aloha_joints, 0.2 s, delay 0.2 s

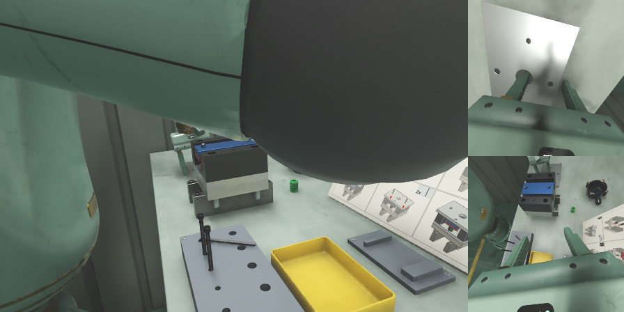R joints 76 35 -52 84 -107 112 82, 511 -116 248, -23 67 -70, 95 32 0, 70. L joints 76 76 -97 120 88 -77 -18, 380 358 17, 8 0 -100, -100 -1 -8, 64. Torso joints 303. Base. Camera 265 -479 287, 26 92 -27, 95 -29 -7
[1.325, 1.328, -1.688, 2.102, 1.528, -1.348, -0.307, 0.58, 1.334, 0.619, -0.902, 1.472, -1.864, 1.963, 1.434, 0.63, 0.303, 0.000, 0.000, 0.000]

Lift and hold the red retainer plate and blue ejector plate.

[1.329, 1.331, -1.686, 2.106, 1.535, -1.353, -0.307, 0.59, 1.334, 0.619, -0.902, 1.472, -1.864, 1.963, 1.435, 0.63, 0.303, 0.000, 0.000, 0.000]
